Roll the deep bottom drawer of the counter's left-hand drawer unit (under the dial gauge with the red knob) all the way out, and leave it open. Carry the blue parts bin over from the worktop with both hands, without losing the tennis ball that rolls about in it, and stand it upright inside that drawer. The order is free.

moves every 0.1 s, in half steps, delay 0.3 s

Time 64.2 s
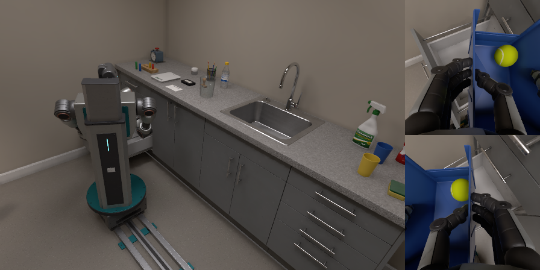C531 R347756774474579556594508533000t500490644i523505647m500505647r477505646e405770699 L311756764493579561597492522000t500507645i523492646m500492647r477493647e303770670

R482586565502490502500e515498506 L485586554502492500500e492502497
R485592558502490502500e513498504 L488592548502492500500e493502495
R486598546500492502500e508502501 L489600540502494500500e493506493
R489602538500494502500e504504498 L490602533502496500500e493506493
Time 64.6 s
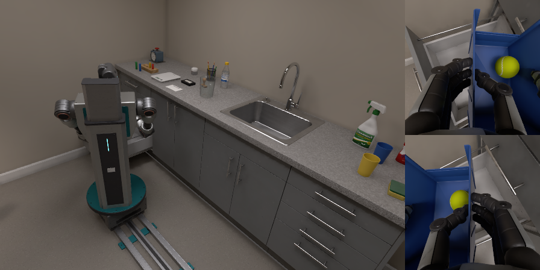C531 R342774789470579554592508539000t500490644i523505647m500505647r477504646e408769702 L307774776489579560596492528000t500507645i523492646m500492647r477493647e301771670

R491606527e501506492 L495606523e495506491
R494608519e499506488 L498608516e497506488
R497610510e494508487 L497610508502500498500e499508488
R499610504e492508487 L498610502e501506492
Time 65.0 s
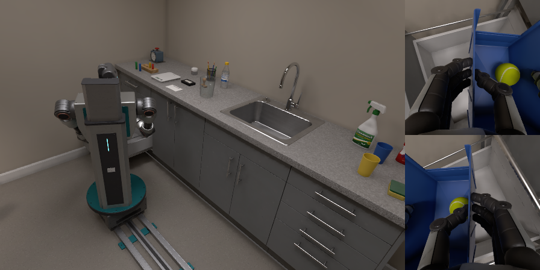C531 R340796798468579552590508543000t500490644i523505647m500505647r477505647e409769702 L305796784486579560595493531000t500507645i523492646m500492647r477493647e299772669

R500610500e489504489 L500610500e503502496
R500608500e483500492 L502608498e504498503
R500600498e477498497 L502600498e507496509
R500588498e474494501 L502588498e510492515
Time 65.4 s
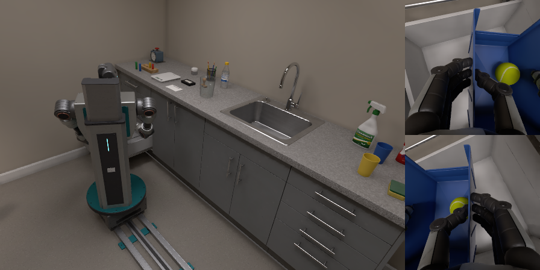C531 R339820799468579552590509543000t500490644i523505647m500505647r477505647e406770699 L305821786487579560595492532000t500507645i523492646m500492647r477493647e300772667

R502568498e474490505 L502566500e510488517
R500550498e477488507 L502550498e508488517
R500538500e479490507 L502538498500500500500e508488517
R500530500e479490507 L500530500
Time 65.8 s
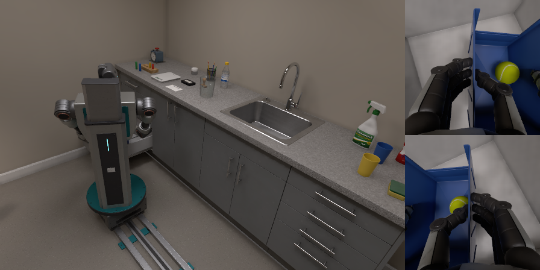C531 R339840799467579553590509543000t500490644i523505647m500505647r477505647e401769700 L305840786487579560594492532000t500507645i523492646m500493647r477493647e302770670

R500522500e483490506 L500524500
R500516498e487492506 L500518500
R500508500e492496503 L500508500
Re498500502
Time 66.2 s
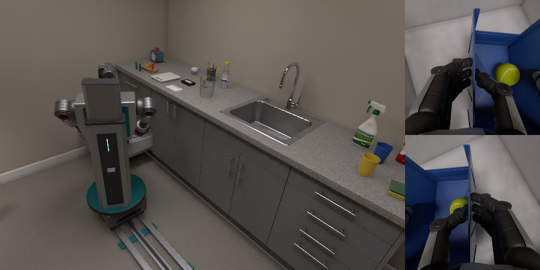C531 R339847799467578553590509543000t500490644i523505647m500505647r477505647e396766701 L305847785486579560594492532000t500507645i523492646m500493647r477493647e304768674

hold
hold
Rt500511494i500493497m500494497r500494497 Lt500488494i500507497m500507497r500507497
Rt500501500i500499500m500499500r500499500 Lt500499500i500501500m500501500r500501500
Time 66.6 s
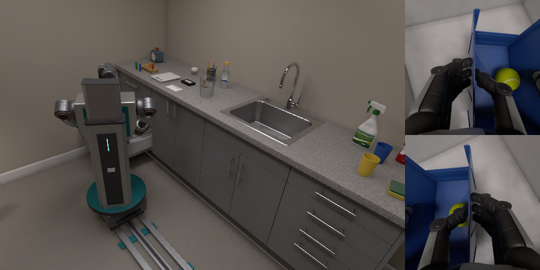C531 R339848799467578553590509543000t500490644i523505647m500505647r477505647e395766702 L305848785486579560594492532000t500507645i523492646m500493647r477493646e304767675

Rt500499500i500501500m500501500r500501500 Lt500501500i500499500m500499500r500499500
Rt500499500i500502500m500502500r500502500 Lt500501500i500498500m500498500r500498500
Rt500499500i500502500m500502500r500502500 Lt500502499i500498499m500498499r500498499
Rt500498500i500503500m500503500r500503500 Lt500502500i500497500m500497500r500497500
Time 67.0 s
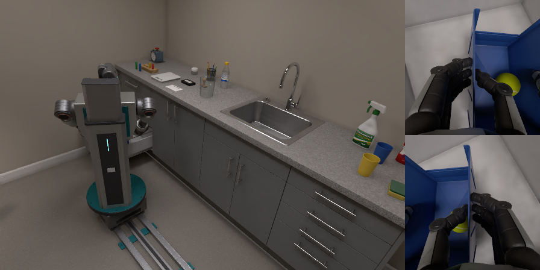C531 R340848799467578553590508543000t500488645i523506647m500506647r477505647e395766702 L305848785486579560594492532000t500509646i523491647m500491647r477492647e304767674

Rt500491500i500511500m500511500r500511500 Lt500510499i500492500m500492500r500492500
Rt500485500i500514500m500514500r500515500 Lt500514499i500487500m500488500r500487500
Rt500485500i500515500m500515500r500515500 Lt500516500i500485500m500486500r500486500
Rt500491500i500511500m500511500r500511500 Lt500511500i500490500
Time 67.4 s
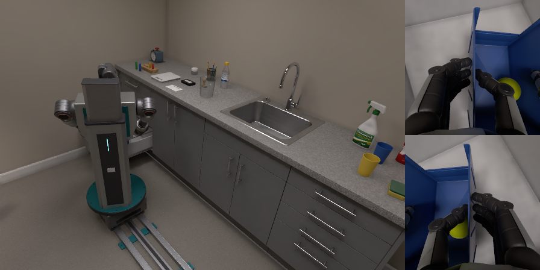C531 R339848799467578553590509543007t500485645i523510647m500510647r477509647e395766702 L305848785487579560594492532007t500512645i523488646m500488647r477488647e304767674

Rt500497500
Li500499500
hold
Rr500501500
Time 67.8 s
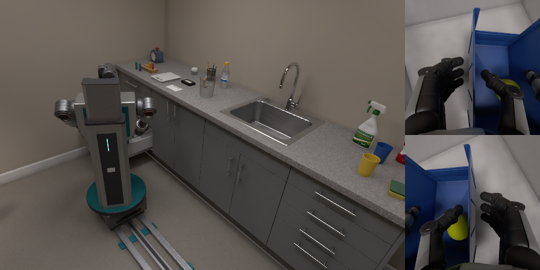C531 R339848799467578553590509543035t500472645i523525647m500524647r477524647e395766702 L305848785487579560594492532034t500526645i523474646m500475647r477475647e304767675

R500496500 L500496500
R500490500 L500490500
R500478500 L500478500
R500462500 L500462500
R500446498 L500444498
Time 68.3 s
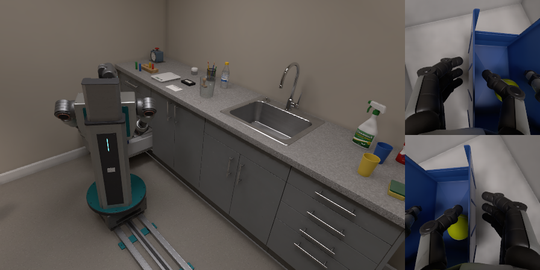C531 R339847799467578553590509543036t500472645i523526647m500526647r477526647e396766701 L305847785487579560594492532036t500527645i523474646m500474647r477474647e304768674

R501430496e539518487 L500430496
R505418491e543518489 L499418492
R510412487e541516487 L498410484
R514406480e536514485 L499406476
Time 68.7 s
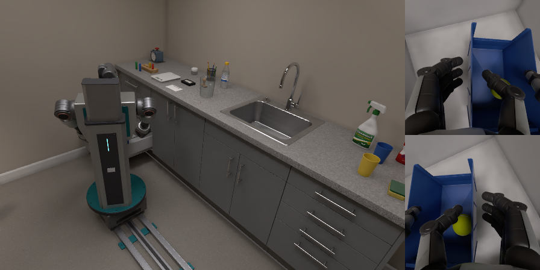C531 R339836799467578553590509543036t500472645i523526647m500526647r477526647e403770699 L305836785487579560595492532036t500527645i523474646m500474647r477474647e301772668

R513400476e533512488 L499402474
R515406476e527510493 L497406472
R513414478e520504498 L497412474
R512428480500500498500e514500500 L499426478
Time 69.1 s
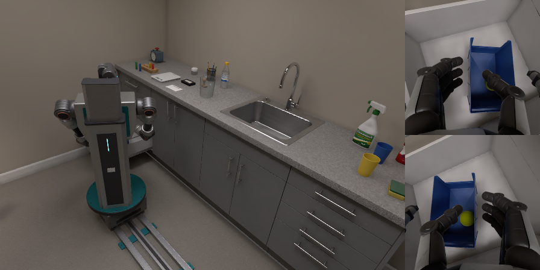C531 R342815795467578553590509543036t500472645i523526647m500526647r477526647e411774695 L305815780487579560595492531036t500527645i523474646m500474647r477474647e299775662

R508442485e508500503 L500440482
R507458489e504500503 L500458488
R503472496e502498504 L499472494
R502486498 L500484498
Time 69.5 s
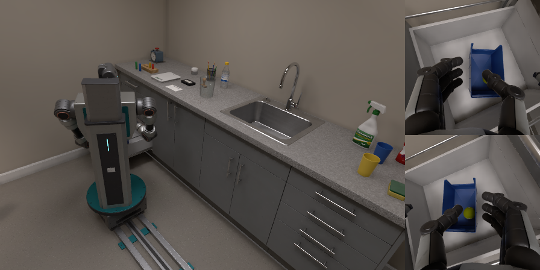C531 R345799790468578553590508543036t500472645i523526647m500526647r477526647e415774695 L304799775487579560595492531036t500527645i523474646m500474647r477474647e299777660

hold
R500500500
hold
hold
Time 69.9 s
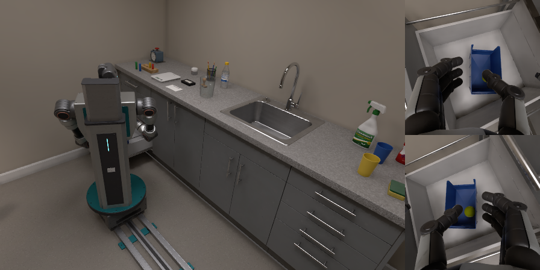C531 R346795789468578553590508543036t500472645i523526647m500526647r477526647e415774695 L304795774487579560595492532036t500527645i523474646m500474647r477474647e299776660

hold
hold
hold
hold
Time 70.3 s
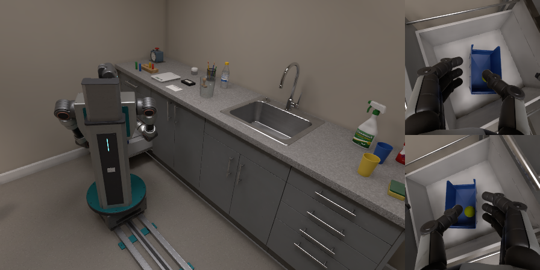C531 R346795789468578553590508543036t500472645i523526647m500526647r477526647e415774695 L304795774487579560594492532036t500527645i523474646m500474647r477474647e299776660

hold
hold
hold
hold
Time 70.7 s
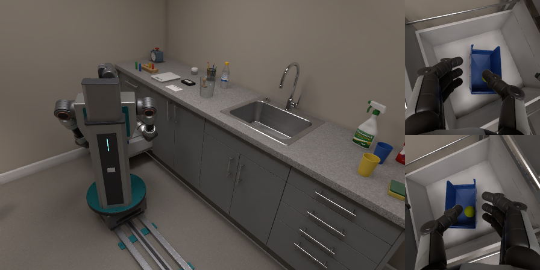C531 R346795789468578553590508543036t500472645i523526647m500526647r477526647e415774695 L304795774487579560594492532036t500527645i523474646m500474647r477474647e299776660

done
